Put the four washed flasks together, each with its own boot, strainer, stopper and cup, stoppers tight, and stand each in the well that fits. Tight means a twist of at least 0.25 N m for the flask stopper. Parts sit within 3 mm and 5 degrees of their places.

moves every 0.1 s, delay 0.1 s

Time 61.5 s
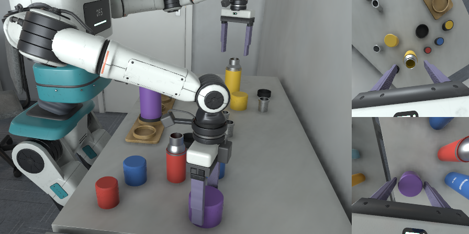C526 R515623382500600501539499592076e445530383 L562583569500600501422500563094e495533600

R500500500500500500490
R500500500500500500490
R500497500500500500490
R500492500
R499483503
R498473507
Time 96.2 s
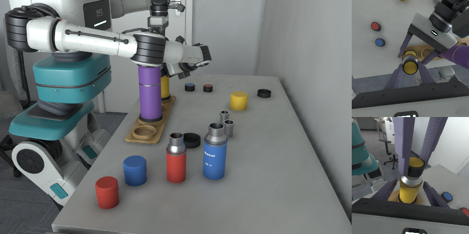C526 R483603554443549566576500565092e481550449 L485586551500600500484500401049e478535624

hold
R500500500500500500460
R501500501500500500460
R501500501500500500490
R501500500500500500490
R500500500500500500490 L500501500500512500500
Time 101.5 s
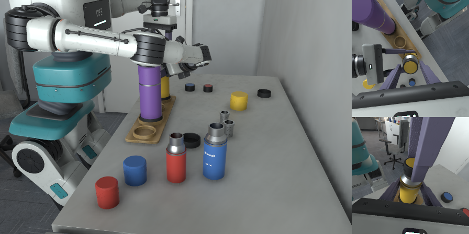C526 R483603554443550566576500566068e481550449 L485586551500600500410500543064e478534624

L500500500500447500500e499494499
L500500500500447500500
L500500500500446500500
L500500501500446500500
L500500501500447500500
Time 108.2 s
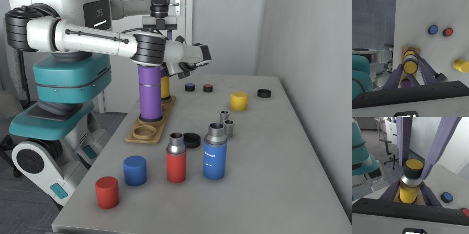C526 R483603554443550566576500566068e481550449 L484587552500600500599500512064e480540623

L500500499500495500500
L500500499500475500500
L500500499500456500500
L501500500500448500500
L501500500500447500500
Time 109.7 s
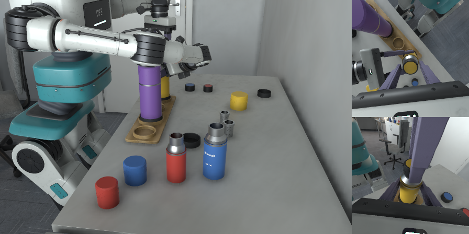C526 R483603554443550566576500566068e481550449 L485587551500600501415500552064e479536624

L500500500500446500500
L500500500500452500500
L500500500500471500500
hold
hold
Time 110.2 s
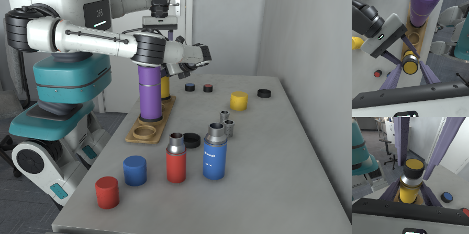C526 R483603554443550566576500566068e481550449 L485587551500600500402500478064e478535624

L500500500500501500460
L500500500500500500460
L500500500500500500460
hold
L500500500500500500460
L500500500500500500490
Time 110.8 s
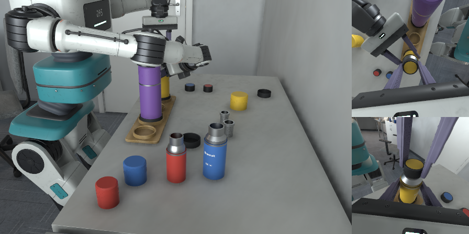C526 R483603554443550566576500566068e481550449 L485587551500600500402500479049e478535624

L500500500500500500490
L500500500500514500490
L500500500500534500500
L500500500500547500500
L500500500500551500500e500501500
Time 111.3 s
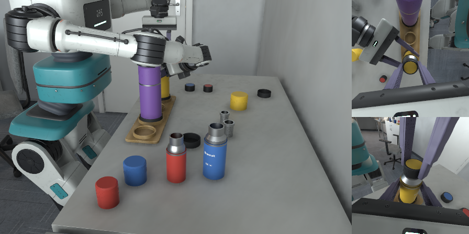C526 R483603554443550566576500565068e481550449 L485587551500600501402500521049e479536624

L500500500500551500500
L500500500500551500500
L500500500500551500500
L500500500500551500500
L500500500500551500500
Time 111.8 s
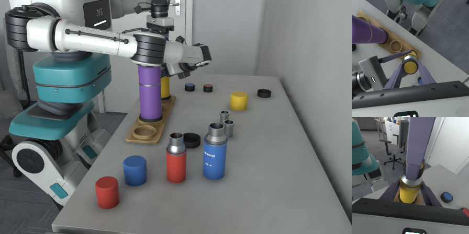C526 R483603554443550566576500565068e481550449 L485587551500600500462500592049e479538624

L500500500500551500500e501500498
L500500500500543500500
L500500500500530500500
L500500500500522500500
L500500500501521500500
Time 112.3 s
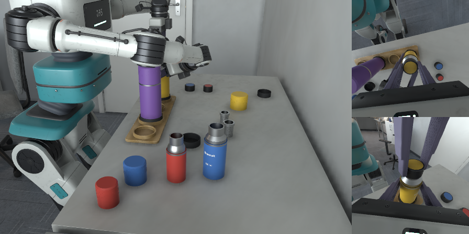C526 R483603554443549566576500565068e481550449 L484587551501600500530500595049e479539624

L500500500501521500500
L500500500500521500500
L500500500500518500500
R500500500500499500500 L500500500500495500500
hold
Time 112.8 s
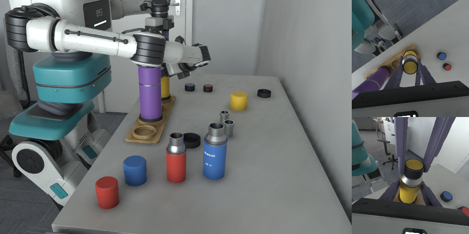C526 R483603554444549566576500565068e481550448 L484587551500600500550500586050e479539623

L500500500500495500500
hold
hold
R500500501500501500518 L500500500500499500540
hold
hold
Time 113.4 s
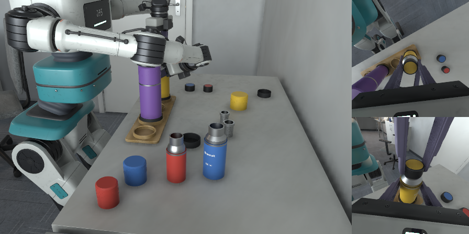C526 R483603554443550566576500565073e481550449 L484587551501600500547500588049e479539623

hold
hold
hold
hold
hold
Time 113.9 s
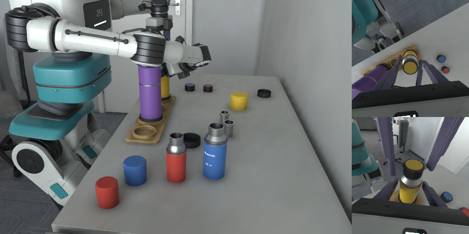C526 R483603554444550566576500565086e481550448 L484587551500600500547500588089e479539623

R501499499
R504497495
R508492490
R514485481500500499500
R518478473499500499500
R518470466497498498500
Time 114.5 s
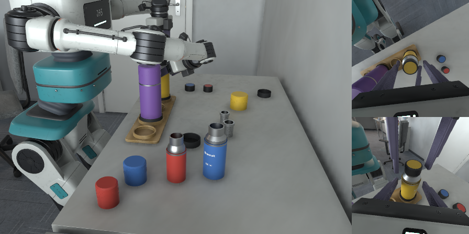C526 R488597546444551566576499565086e482546443 L484587551500600500547500589089e479539623

R517464462496497496500
R513459460495497495500
R508459458493496494500 L502500500
R506463456492495493500 L507500499500498500500
R506470453492494492500 L515501498500495500500
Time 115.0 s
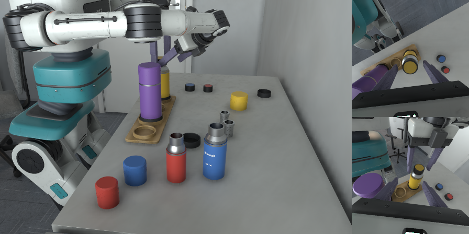C526 R495576524447563557572499569086e480527431 L485587551500600500546500589089e479540623

R508481448491494491500 L527503495500491500500
R510492444490494491500 L539506492500488500500
R512502440490493490500 L549510491500485500500
R515508438490493489500 L555514490500483499500
R516511438490493488500 L557516490500482499500e516503479
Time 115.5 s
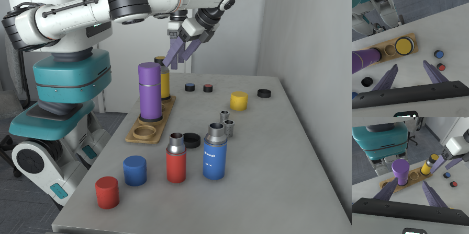C526 R501573493455581538564498577086e473517419 L507591546499600500523500597089e486543616

R517512438490493488500e486489479 L557518490500481499500
R518513438491493488500e485490479 L559518490500481498500
R518513438491493488500 L561518488500482498500
R518514438491493487500 L562518488500482499500
R520513438491494487500 L560518489500482499500
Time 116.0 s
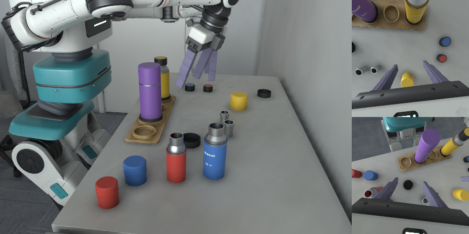C526 R510580458473594519553498585086e465514406 L540601540498600500488500599089e495545599

R522512439492494487500 L555518490500483498500
R523511442492494486500 L548516490500485497500
R522510446493494487500 L536513492500489498500
R519509453494494489500 L524509494500493498500
R515508465495496491500 L513505497
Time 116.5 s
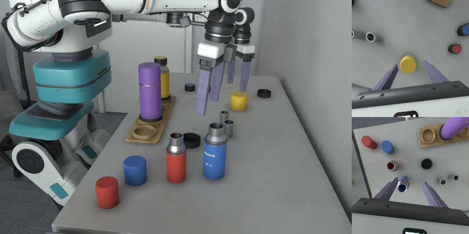C526 R521586428494600505542498591086e456515396 L562609536499600500465499594089e501546579

R510507478497498494500 L506501499500499498500
R505504489498499497500 L503500500
R502502495
hold
hold
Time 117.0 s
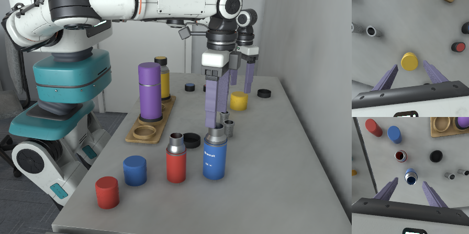C526 R524588421500600501540499592086e455516393 L563610536500600500464500593089e501546578

hold
L500505499
L500511498
L500519498
L500525498
L500525498
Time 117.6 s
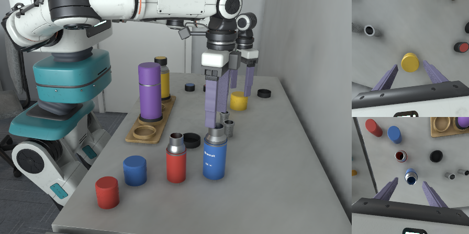C526 R524588421500600501540499591086e455516393 L563616535500600500464500593089e501550577

L500520499
L500513500
L500506500
L500502500
hold
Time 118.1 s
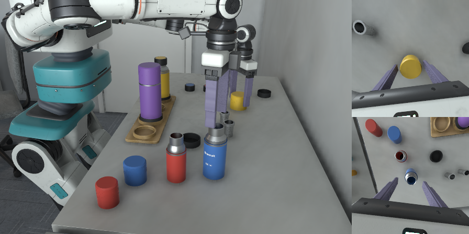C526 R524588422500600501540499592086e455516393 L563624535500600500464500593089e500553576

hold
L500500500500500500460
L500500500500500500460
L500500500500500500460
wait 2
L500500500500500500460
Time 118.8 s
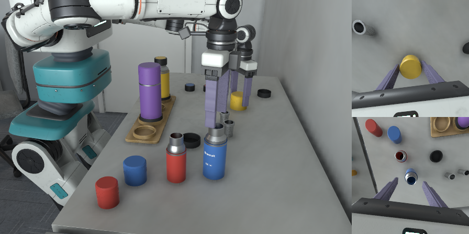C526 R524588422500600501540499591086e455516393 L563624535500600500464500593067e500553576

L499499500500500500490
L498495501500500500490
L496489501500500500490e501492507
L490482502
L482475504
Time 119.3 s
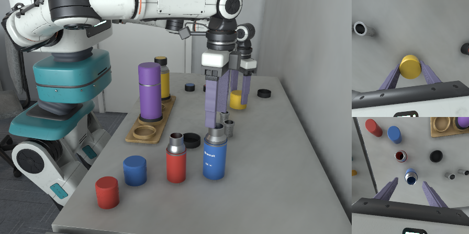C526 R524588422500600501540499592086e455516393 L562621535501600500464500593067e500550580

L472470506500500501500
L464466507
L458465508
L454465508
L453465508
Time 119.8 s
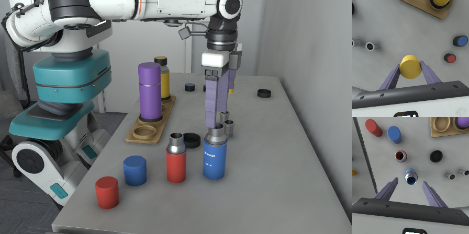C526 R524588421500600501540499591086e455516393 L544603538501600500464500593067e496546598

L454466509e489485525
L455467509e489475524
Re499498501 L455467508e488471522
L454467508e487473519
L453467508e486475518
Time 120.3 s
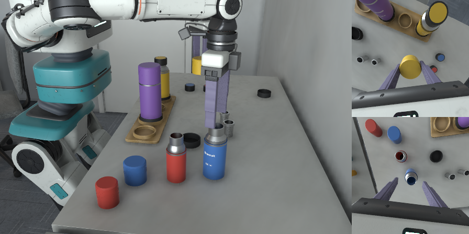C526 R524588421500600501540499591086e454516394 L519585543501600500464500593067e489534612

L452471509e485476516
L452475509e485482516
L453482509e487490513
L457490508e488494512
L466497507
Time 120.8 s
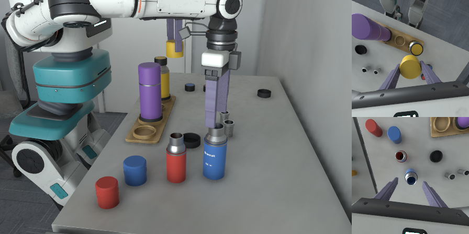C526 R524588422500600501540499592086e455516394 L494573548501600500464500593067e481526620

L476500505
L487501502
L495500501
hold
hold
